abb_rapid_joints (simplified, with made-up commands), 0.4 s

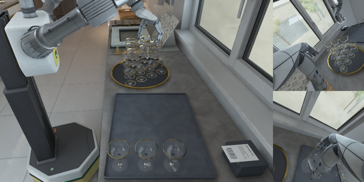R joints 112 69 -88 98 -99 95 -91, 615 -252 367, 0 0 -100, 76 -65 0, 78, tips 9 -9 133, 25 84 135, 6 88 136, -11 86 131. L joints 11 96 19 127 111 -55 3, 517 347 385, 23 -21 -95, -71 63 -31, 104, tips 9 10 133, 25 -112 135, 6 -113 135, -11 -113 131. Torso joints 677. Base. Camera 249 -1123 704, 26 77 -58, 95 -32 0
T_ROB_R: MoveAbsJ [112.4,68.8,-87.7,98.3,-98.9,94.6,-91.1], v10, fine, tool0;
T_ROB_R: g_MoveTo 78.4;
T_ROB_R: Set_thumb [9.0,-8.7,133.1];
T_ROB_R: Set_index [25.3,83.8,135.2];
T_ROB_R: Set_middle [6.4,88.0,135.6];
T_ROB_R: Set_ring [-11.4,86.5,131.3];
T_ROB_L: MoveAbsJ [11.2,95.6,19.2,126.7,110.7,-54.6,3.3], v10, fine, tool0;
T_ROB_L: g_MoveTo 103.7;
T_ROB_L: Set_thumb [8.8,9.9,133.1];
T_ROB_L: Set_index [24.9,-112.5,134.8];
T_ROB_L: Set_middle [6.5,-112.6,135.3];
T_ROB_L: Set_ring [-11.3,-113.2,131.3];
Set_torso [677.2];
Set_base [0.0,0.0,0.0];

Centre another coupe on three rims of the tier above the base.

T_ROB_R: MoveAbsJ [115.0,56.9,-87.0,93.6,-96.8,95.5,-87.2], v300, fine, tool0;
T_ROB_R: g_MoveTo 63.6;
T_ROB_R: Set_thumb [5.0,3.4,135.1];
T_ROB_R: Set_index [24.1,78.2,134.5];
T_ROB_R: Set_middle [6.3,83.5,134.5];
T_ROB_R: Set_ring [-11.5,84.4,131.4];
T_ROB_L: MoveAbsJ [11.2,95.6,19.3,126.6,110.8,-54.7,3.3], v10, fine, tool0;
T_ROB_L: Set_middle [6.5,-112.5,135.3];
Set_torso [676.3];
Set_base [0.0,-0.1,0.0];
